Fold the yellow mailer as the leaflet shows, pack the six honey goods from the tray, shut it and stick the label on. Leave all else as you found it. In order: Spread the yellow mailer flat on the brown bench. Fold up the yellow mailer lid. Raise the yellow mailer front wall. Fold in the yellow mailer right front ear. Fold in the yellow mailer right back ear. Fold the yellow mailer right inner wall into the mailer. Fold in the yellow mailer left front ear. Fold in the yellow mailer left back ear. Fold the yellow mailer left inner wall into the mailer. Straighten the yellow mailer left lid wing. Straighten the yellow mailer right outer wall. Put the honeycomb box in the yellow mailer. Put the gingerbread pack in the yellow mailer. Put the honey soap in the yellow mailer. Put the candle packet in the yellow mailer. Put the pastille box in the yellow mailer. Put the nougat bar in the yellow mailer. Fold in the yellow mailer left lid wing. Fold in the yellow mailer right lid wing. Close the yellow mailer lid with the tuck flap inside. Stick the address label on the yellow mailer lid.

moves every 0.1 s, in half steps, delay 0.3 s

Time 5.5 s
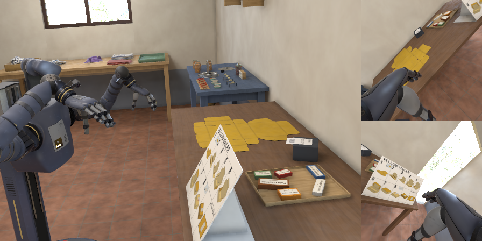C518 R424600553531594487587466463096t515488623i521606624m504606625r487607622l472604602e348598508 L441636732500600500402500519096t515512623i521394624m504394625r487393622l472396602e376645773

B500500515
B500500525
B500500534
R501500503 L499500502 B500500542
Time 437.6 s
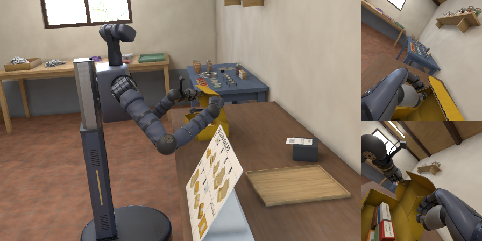C518 R535644733514567573512426566003t515537624i521556626m504556626r488556622l472559610e475648626 L522637792594526522523501403000t514458624i521446625m506447624r490457556l478458551e433674795

L496506498501502498500
Lt498469483i498514494
Lt497468483i496511496m497516491
hold
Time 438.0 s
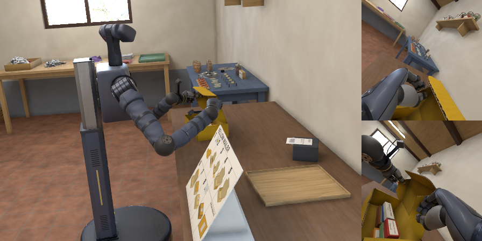C518 R534645732514567573512426566004t515537624i521556626m504556626r488556622l472559610e474649626 L520639792595523522523501403000t516459624i525446625m508447624r490457556l478458551e429675796

R500504500m499502500 L497504496
R496506498 L492510494501500498500i496514494
R492508498 L487514494503500495500
R490510497m500503501 L486518493503500493500
R490516497 L483522494502502492500
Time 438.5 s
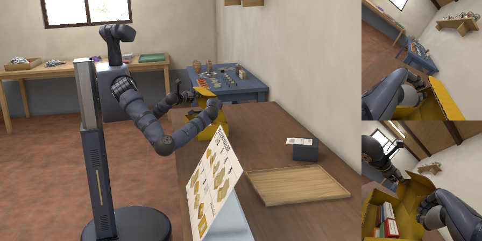C518 R534646732513567573512426566003t515537624i521556626m504556625r488556622l472559610e473649625 L520639792595522522523501403000t515458624i524445626m507446625r490457556l478458551e428676796

R492518498 L483524494502502492500
R492520498 L485526495503500490500
R492520498 L485526495503500490500e474502516
R494520499m500504502 L487526496503502493500
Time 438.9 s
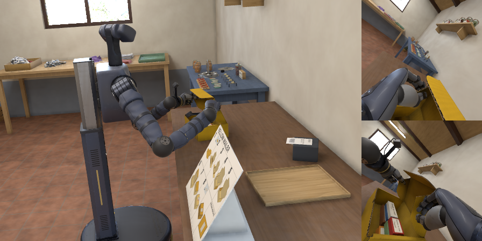C518 R531649731514567573512426566003t515537624i521556626m504555625r488556622l472559610e471650624 L516642791596514523523501403000t515458624i523445626m507446625r490457556l478458551e423677798

R496518500 L489524495503502493500
R496518500 L491524496503500495500
R496516498 L493522497502500496500
R499512502 L496516498501502498500
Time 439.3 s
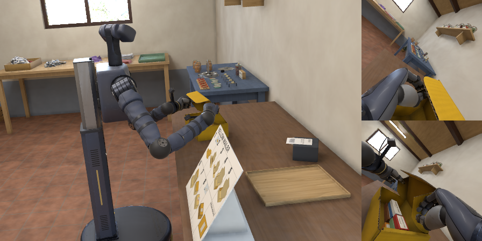C518 R529652731514567573512426566003t515537624i521556626m504556625r488556622l472559610e468651623 L513645790597507523523502403000t515458624i523445626m507446625r490457556l478458551e418677800

L501510498500502500500
R504502502
Lt498470484m498517490
hold
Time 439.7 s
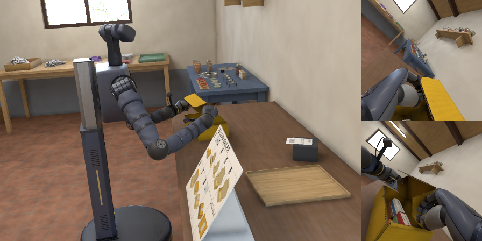C518 R528655730514567573512426566003t515537624i521556626m504556625r488556622l472559610e467652623 L511648790597502523523502403000t515458624i523445626m507446625r490457556l478458551e415677801

hold
R503502493
R505500485
R509500473
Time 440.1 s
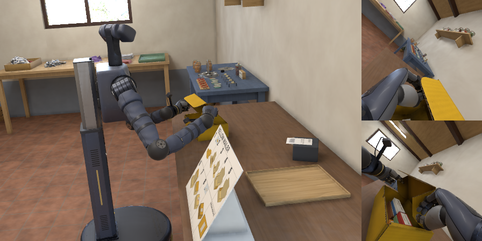C518 R528655730514567573512426566003t515537624i521556626m504556625r488556622l472559610e467652623 L511648790597502523523502403000t515458624i523445626m506446625r490457556l478458551e415677801

R514496467497498501500
R527478467490496502500m500499500
R540456473481492502500m500497499
R540442482476490504500e563444499
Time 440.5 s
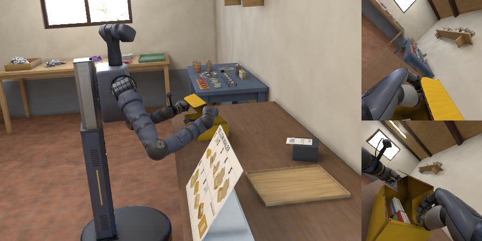C518 R529655726513567573512426566005t515537624i521555625m504559626r488556622l472559610e466651621 L511648790597502523523502403000t515458624i523445625m506446625r490457556l478458551e415677801

R532434493474488503500
R522436515472488502500
R517442535470488501500
R514450554470488501500 Li497515493
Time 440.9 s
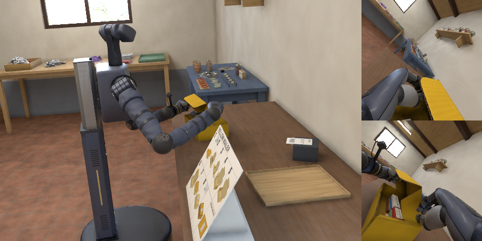C518 R536645721508577564509436576003t515537624i521555626m504556626r488556622l472559610e478639621 L511648790597502523523502403000t514458624i523445626m506446625r490457556l478458551e415677801

R515458565472488502500
R512474572473488500500
R506490574476490499500
R496504573479492498500
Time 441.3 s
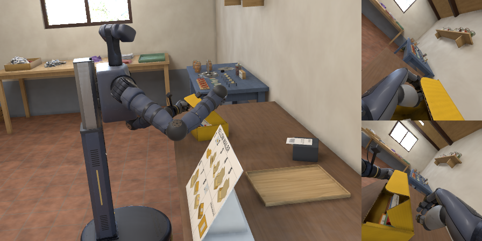C518 R539633729501589546501454589003t515537624i521555626m504556626r488556622l472559610e494629632 L511648790597502523523502403000t514458624i524445625m506447625r490457556l478458551e415677801

R485514568480494499500
R477520547487496498500
R475522524492496498500
R479518507
